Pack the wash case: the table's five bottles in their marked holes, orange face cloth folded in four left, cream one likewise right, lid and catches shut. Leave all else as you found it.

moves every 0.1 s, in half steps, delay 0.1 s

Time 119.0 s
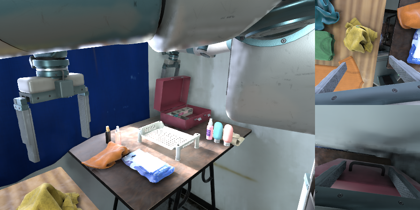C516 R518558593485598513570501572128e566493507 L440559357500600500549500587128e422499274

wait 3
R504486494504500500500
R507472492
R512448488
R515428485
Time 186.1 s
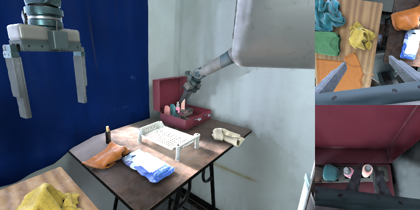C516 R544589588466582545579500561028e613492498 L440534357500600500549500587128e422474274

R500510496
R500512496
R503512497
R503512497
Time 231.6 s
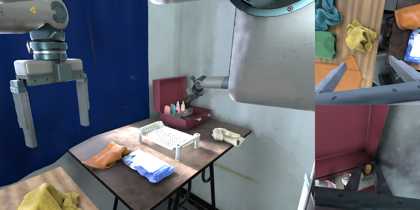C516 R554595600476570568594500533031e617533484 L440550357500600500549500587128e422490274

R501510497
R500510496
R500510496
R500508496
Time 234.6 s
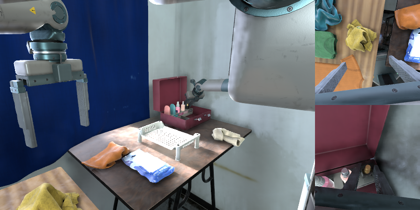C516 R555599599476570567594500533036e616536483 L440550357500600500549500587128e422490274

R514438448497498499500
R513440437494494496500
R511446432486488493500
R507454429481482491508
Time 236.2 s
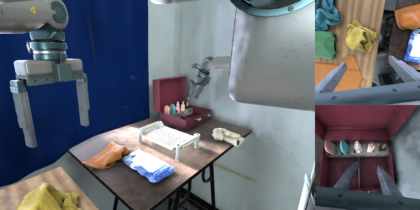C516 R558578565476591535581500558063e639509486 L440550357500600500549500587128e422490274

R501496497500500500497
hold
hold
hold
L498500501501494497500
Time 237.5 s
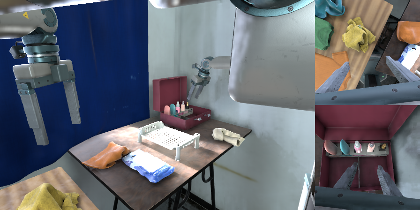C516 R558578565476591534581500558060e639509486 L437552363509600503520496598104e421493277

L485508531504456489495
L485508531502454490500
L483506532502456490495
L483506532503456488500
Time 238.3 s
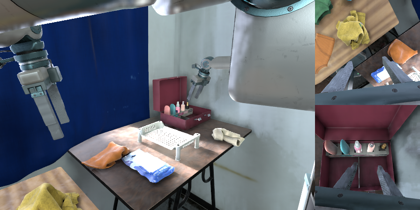C516 R558578565476591534581500558060e639509486 L432554374518598512469494595084e422497281

L483508532501456488495
L483508532501456487500
L485510531501456487495
L486512533500456485500
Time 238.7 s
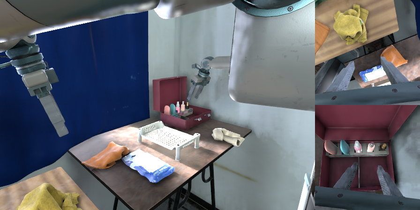C516 R558578565476591534581500558060e639509486 L429556380522596517446497584074e422499283

L486514533497458484497
L486514533497458484500
L488514532496458482496
L490516531495458480500
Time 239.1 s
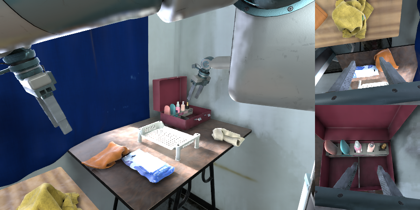C516 R558578565476591534581500558060e639509486 L426558386526594522428504569067e422502287

L490518531495460478497
L490520531495460478500
L490520531495460478497
L490520531492462477500
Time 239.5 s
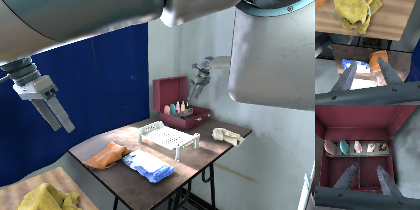C516 R558578565476591534581500558060e639509486 L425562391532591525415516550062e423505291

L492522530491462475500
L493522529490464474500
L493524529490464474496
L493524529492464473500
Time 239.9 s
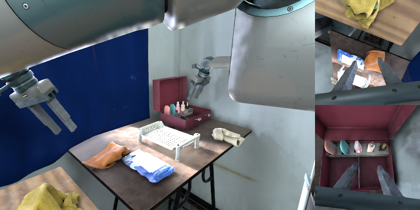C516 R558578565476591534581500558060e639509486 L423565397540587528410531530058e424508296

L492526530490464474500
L493526529490464474500
L494524531490464474495
L494524531492464473500
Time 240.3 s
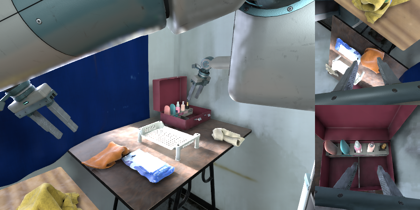C516 R558578565476591534581500558060e639509486 L422570402547582532412546510052e425511302

L492524532492464473500
L492524530492464473500
L493524529490464474496
L493524529490464474500
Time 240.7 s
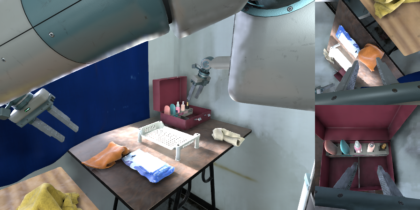C516 R558578565476591534581500558060e639509486 L420574407552576538420560490049e427515307

L492524532490464474500
L491524533490464472500
L491524533490464474496
L492522530491468475500
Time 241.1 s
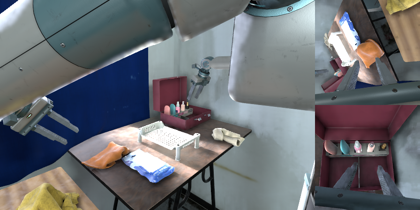C516 R558578565476591534581500558060e639509486 L419578413556570544435570472045e429518312

L494520525492470477500
R500496496 L496514520494476483500
L495510513496482486500
hold
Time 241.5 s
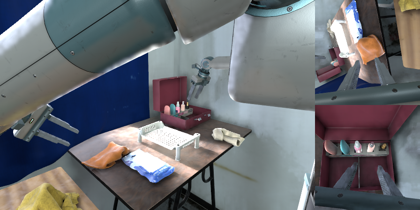C516 R558578565476591534581500558060e639509486 L418581417557565550449576459045e431521317

L499502503
hold
hold
hold
hold
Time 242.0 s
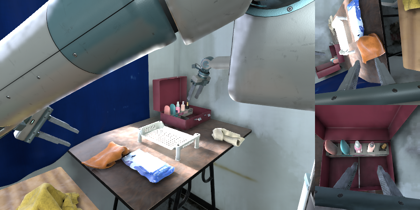C516 R558578565476591534581500558060e639509486 L417582418557564552452577457045e432522318

hold
L502496495
hold
L502496495
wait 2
L503500497
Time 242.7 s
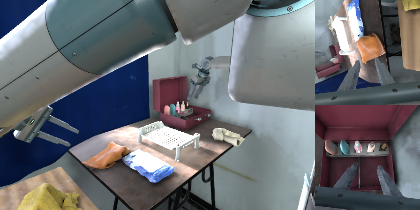C516 R558578565476591534581500558060e639509486 L417582418557564552452577457045e432522318

R501496497e498498505 L503504497e500502504
Re499502507 L501512497e498512505
Re501510506 L500522496e498522505
R501494497e501518506 L501530497e501532506
Re501524506 L501538497e501538506
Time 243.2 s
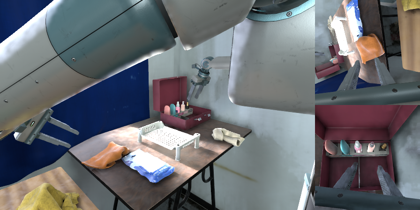C516 R558578565476591534581500558060e640510486 L417584418556564552452577457045e431523317

Re501528506 L501544497e501544508
Re501532506 L501548497e501550506
Re499534507 L501550497e501552506
Re499534507 L501550497e501552506
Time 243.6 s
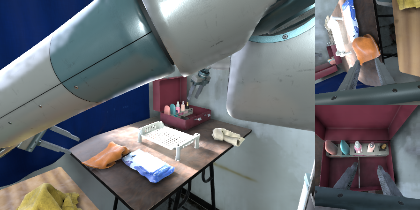C516 R558578565476591534581500558060e640514487 L417591418557564552452577457045e431530317

Re499532507 L501548497e502550505
R501496497e497530508 L501544497e502546505
R501498497e496526506 L501538497e502542505
Re496520506 L501532497e502534505
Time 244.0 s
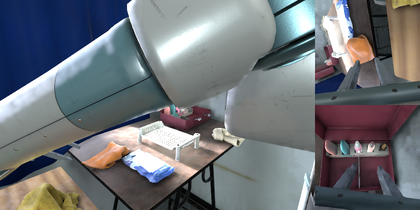C516 R558578565476591534581500558060e641520487 L417599418557564552452577457045e431539317

L501522497e502526505
L503514497e501514508
R503498497
hold
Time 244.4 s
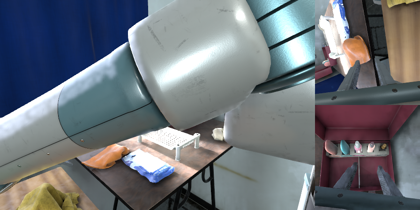C516 R558578565476591534581500558060e641524488 L417604418557564552452577457045e431543317

L501500497
hold
hold
L501498497500500500503
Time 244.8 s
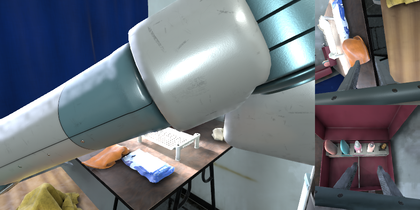C516 R558578565476591534581500558060e641524488 L417604418557564552452577457045e431544317

L504500498
L504504500500500500495
L508508503500500500492
L509510505
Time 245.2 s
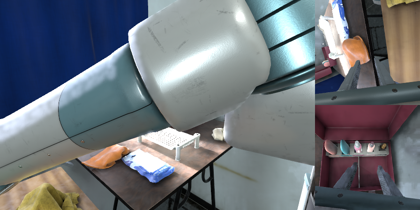C516 R558578565476591534581500558060e641524488 L418605418557564552452577457040e431544318

L509510505
L509510505
L509508505500498500496
L511508504
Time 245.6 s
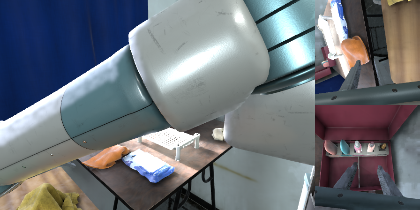C516 R558578565476591534581500558060e641524488 L419607419557564552452577457036e432545319

L511508504
L509510505
L509510505
L509510505
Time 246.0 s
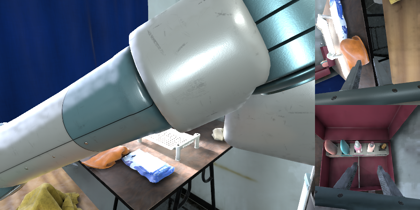C516 R558578565476591534581500558060e641524488 L420609420556564552453577456036e433546319

L509508505500500500496
L509508505
L509508505
L509510505
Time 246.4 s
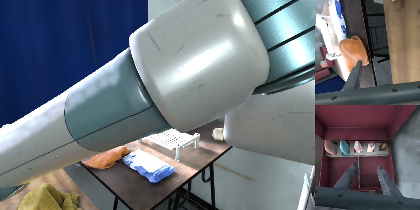C516 R558578565476591534581500558060e641524488 L422610422556564552453577456032e434547320

L508510503
L508510503
L508508503500500500503
L509508505
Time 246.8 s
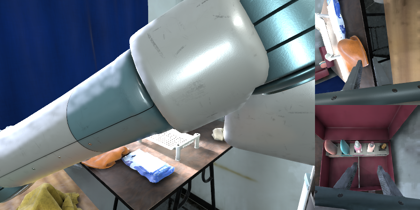C516 R558578565476591534581500558060e641524488 L423612423556564552453577456032e434547321

L511508504500500500495
L511508504500500500493
L511508504
L509508505
